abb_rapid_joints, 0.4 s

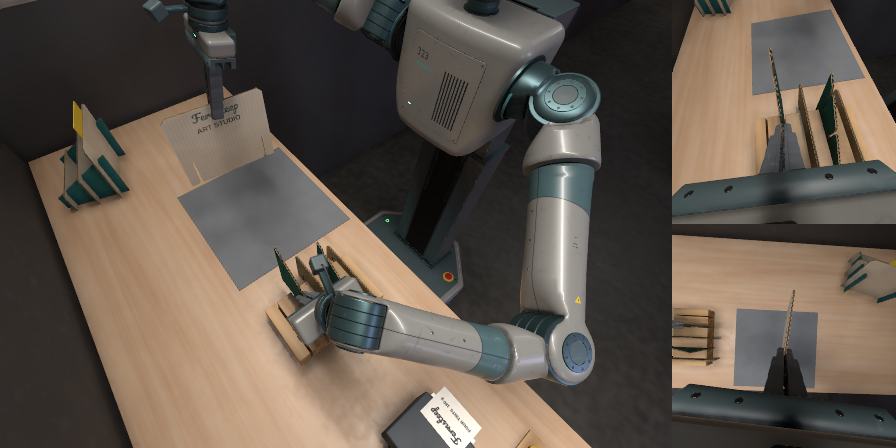R joints 124 45 -102 113 -75 88 71, 567 -232 333, 21 -2 -98, -10 -99 0, 3. L joints 58 40 -49 98 91 -85 138, 624 145 114, 0 -57 -82, -100 1 -1, 3. Torso joints 730. Base. Camera 743 389 773, -36 -44 -82, -78 62 1
T_ROB_R: MoveAbsJ [123.9,45.3,-102.3,113.0,-75.1,88.2,71.5], vmax, fine, tool0;
T_ROB_R: g_MoveTo 2.9;
T_ROB_L: MoveAbsJ [57.9,40.1,-48.7,98.1,91.2,-84.9,137.8], vmax, fine, tool0;
T_ROB_L: g_MoveTo 3.3;
Set_torso [730.0];
Set_base [0.0,0.0,0.0];

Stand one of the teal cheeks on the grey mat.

T_ROB_R: g_MoveTo 0.0;
T_ROB_L: MoveAbsJ [61.7,28.5,-52.6,94.8,85.4,-83.9,145.4], vmax, fine, tool0;
T_ROB_L: g_MoveTo 0.0;
Set_base [0.1,0.0,0.0];
